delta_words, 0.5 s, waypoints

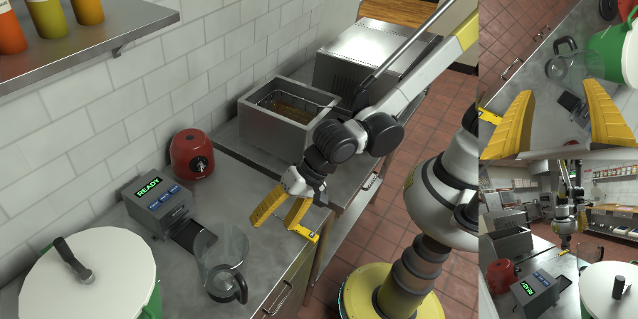R 72 683 508, -47 87 -16, -82 -50 -27, 83. Camera 1838, -1 68 74, 100 1 0

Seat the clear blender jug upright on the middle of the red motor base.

R left 54 down 74 near 12 tipleft 1 close 1
